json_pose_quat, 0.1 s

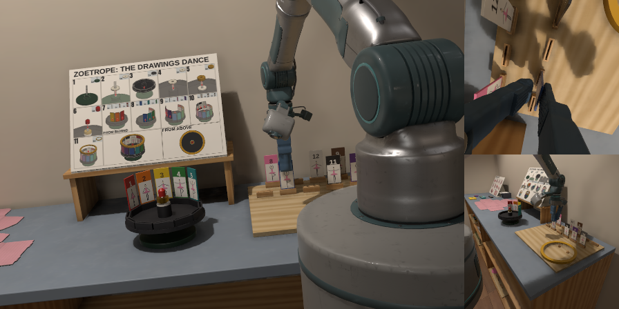R 681 135 832, -1 0 -100, -100 -1 1, 15. Base. Camera -696 223 1213, 97 4 -23, 1 -99 -11
{"arm": {"position": [0.681, 0.135, 0.832], "rotation": [0.002, 0.711, -0.703, -0.002], "gripper": 0.015}, "base": [0.000, 0.000, 0.000]}

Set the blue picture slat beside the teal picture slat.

{"arm": {"position": [0.683, 0.135, 0.815], "rotation": [0.001, 0.711, -0.703, -0.001]}}
